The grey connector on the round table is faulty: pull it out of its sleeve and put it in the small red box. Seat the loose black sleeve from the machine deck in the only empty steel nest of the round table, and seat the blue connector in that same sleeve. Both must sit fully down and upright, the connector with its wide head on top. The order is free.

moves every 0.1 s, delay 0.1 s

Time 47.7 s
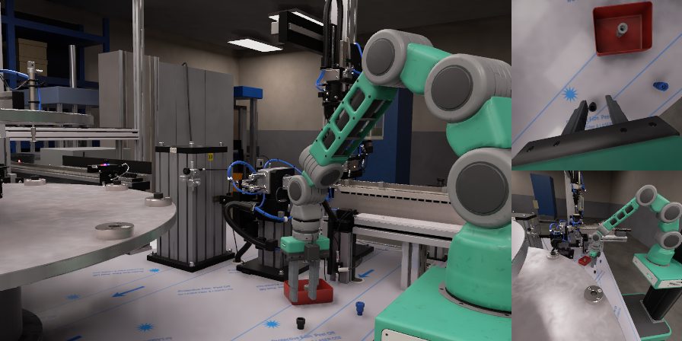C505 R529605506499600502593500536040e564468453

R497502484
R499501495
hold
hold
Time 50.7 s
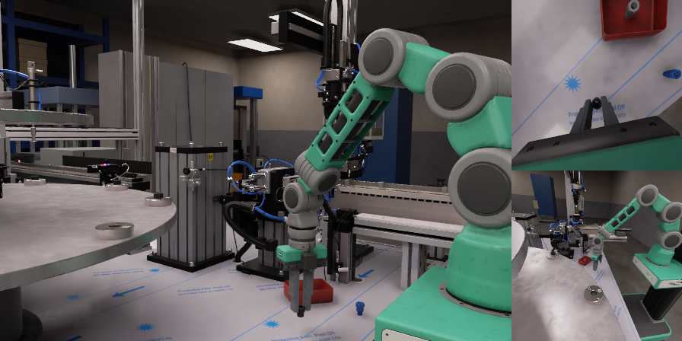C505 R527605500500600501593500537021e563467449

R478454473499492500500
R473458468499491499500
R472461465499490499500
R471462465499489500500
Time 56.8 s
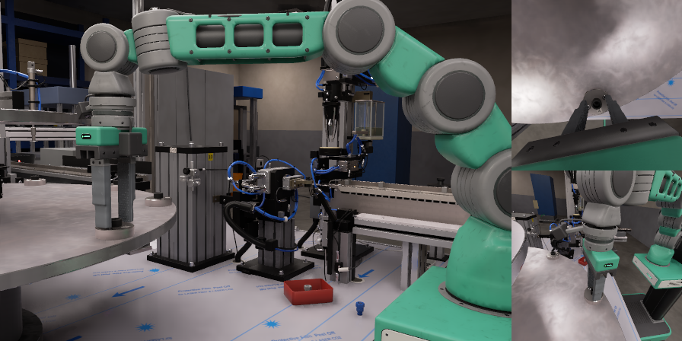C505 R443540422500600500542500591040e536467414

R510477507500501500500
R523475518
R536485528499502500500
R543495535499504500500
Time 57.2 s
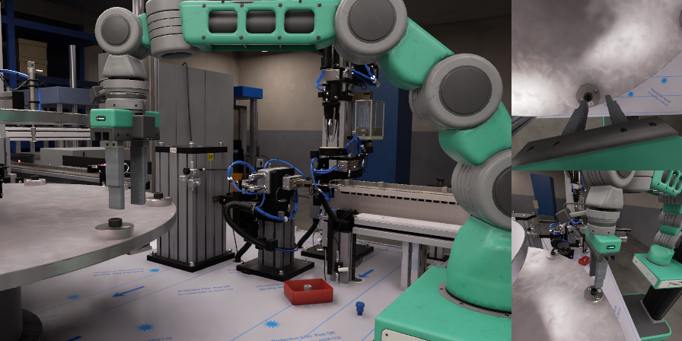C505 R449533426500600500542500591040e540463415

R545501536500505500500
R544508535500506499500
R544513534500507499500
R544517535500508499500
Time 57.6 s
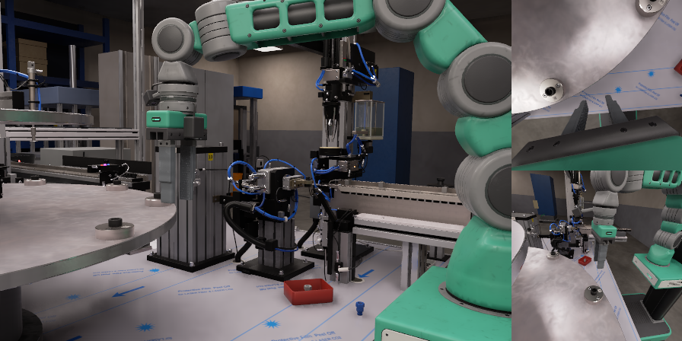C505 R468534441499600499549501587040e556453418

R543518534501508499500
R542520533501508499500
R542522533501508499500
R541522533500508499500
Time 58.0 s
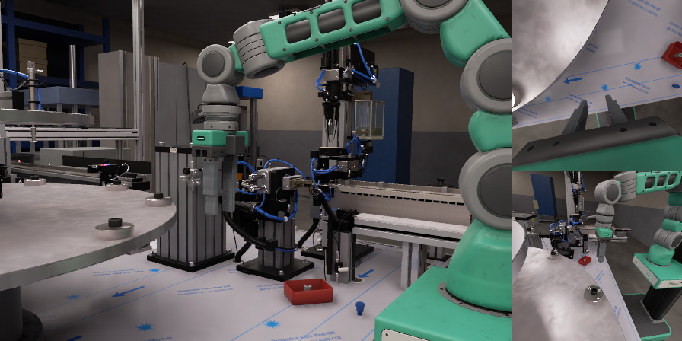C505 R485542455499600500559501581040e567449419

R541523533500508499500
R541523533501508500500
R541524532501507500500
R541524533501508499500
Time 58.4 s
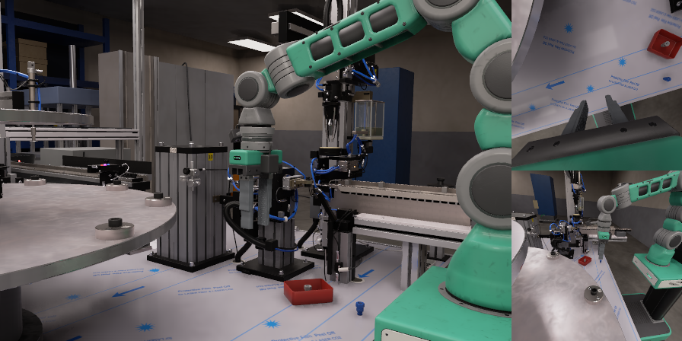C505 R502551468499600500568501574040e574448421

R541524533500508499500
R541524532500508499500
R541524532501508500500
R541524533501508500500
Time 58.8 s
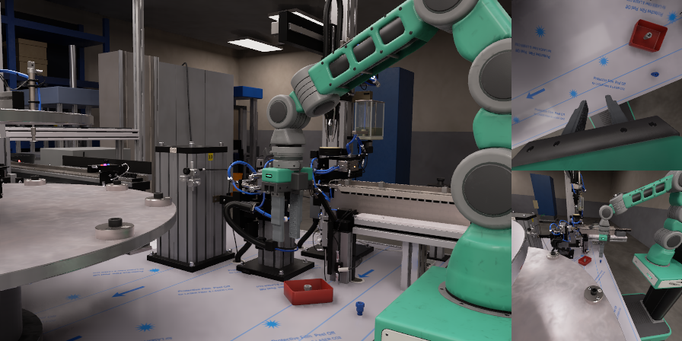C505 R519561482500600499575501566040e577449424

R541524533501508500500
R541525533501508499500
R540524533501507499500
R540523533501507499500
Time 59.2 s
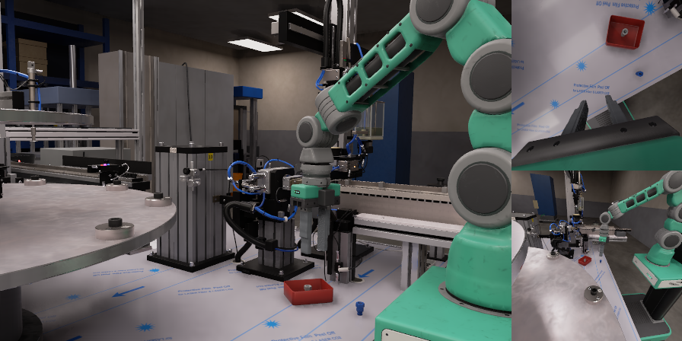C505 R536571495500600499582501557040e578451430

R541524533501508500500
R541524533501508500500
R540525532501507500500
R538528532501506499500
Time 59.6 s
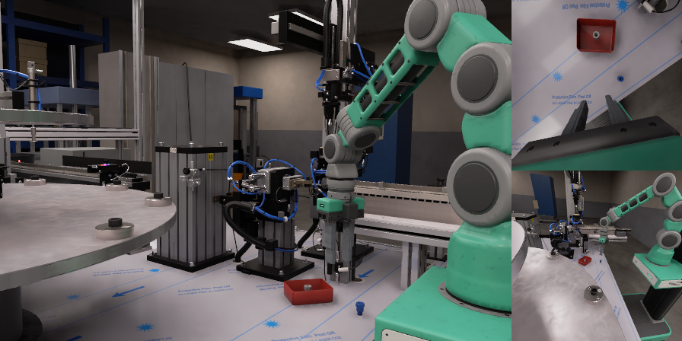C505 R553581508499600499588501548040e579455439

R536533530501505499500
R529539524500503499500
R521542518501502500500
R512538511
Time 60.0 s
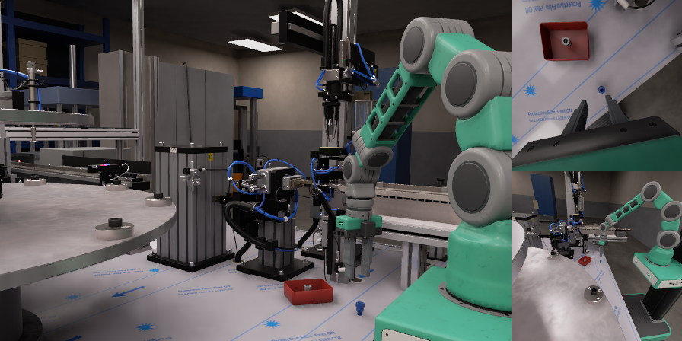C505 R566596519500600499591501542040e581462452

R504528505501501500500
R500516501
hold
hold
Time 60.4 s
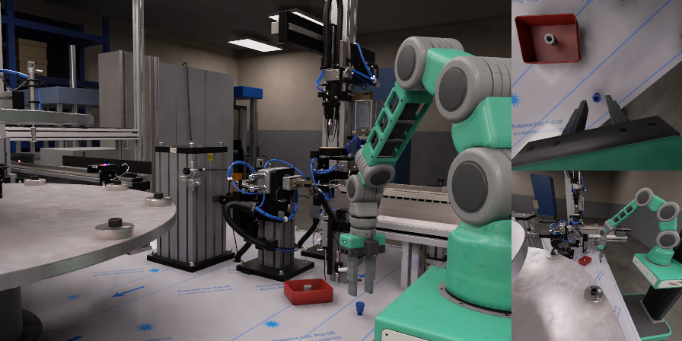C505 R568606521500600499591501541040e581469460

hold
hold
R500508500
R500516500
R500520500
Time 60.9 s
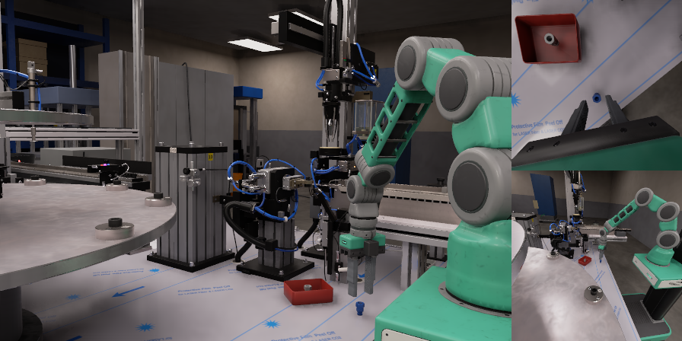C505 R568606521500600500591500541040e581470460

R500517501
R499513501
R500511500
R500506500
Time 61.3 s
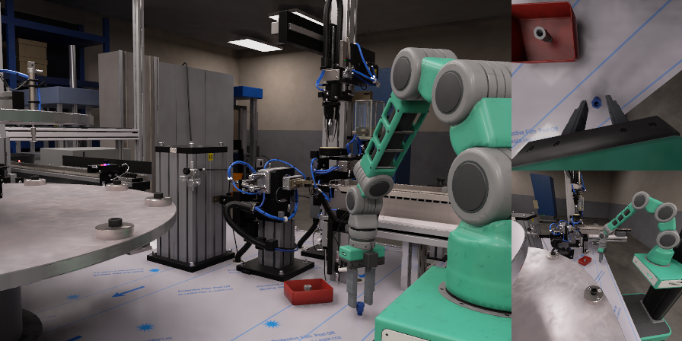C505 R568614521500600499591501541040e580474463

hold
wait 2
R500500500500500500460
hold
hold
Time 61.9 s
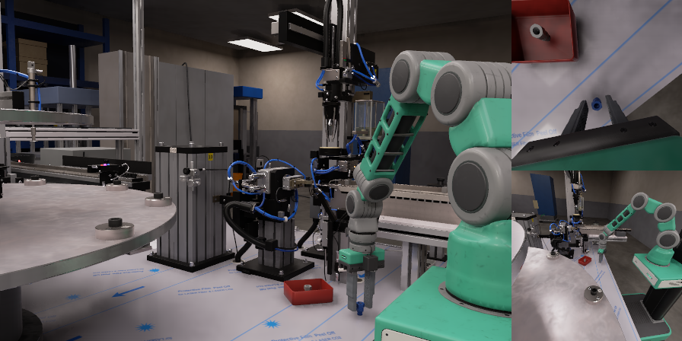C505 R568615521500600500591500541040e580475464

hold
hold
hold
hold
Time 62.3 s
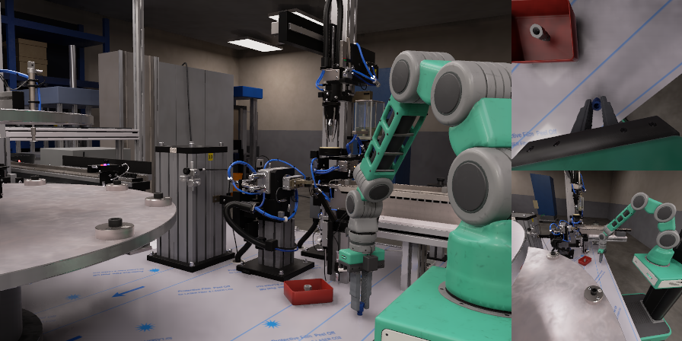C505 R568615521500600500591500541019e580475464

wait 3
R499486499
R498470498500499500500
R492456494500498500500
R485451489500498500500
R476454481500497499500
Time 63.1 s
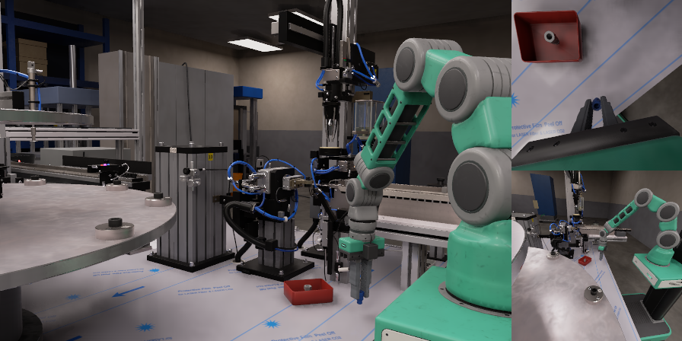C505 R567605520499600500591500542019e581468458

R469460474499495499500
R463465470499494500500
R460468468499493500500
R460470467499492500500
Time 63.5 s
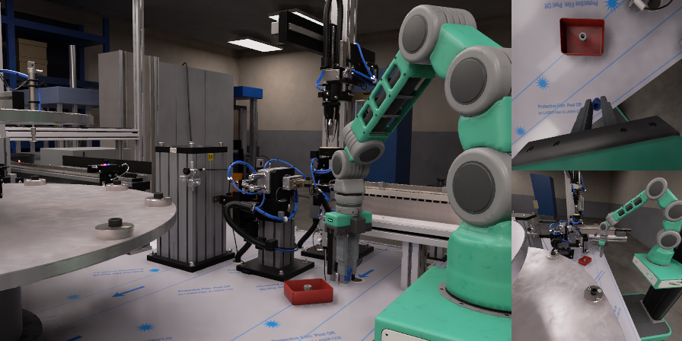C505 R555588511500600501588499548019e579458444

R460471468498492500500
R460470468498492501500
R459470468499492501500
R459470467499492500500
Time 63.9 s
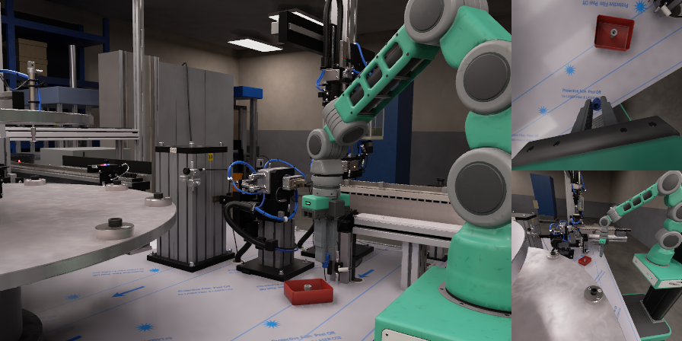C505 R539576498500600501582499557019e577452433

R459470468499492500500
R459470468499492500500
R459470467499492500500
R459470467499492500500
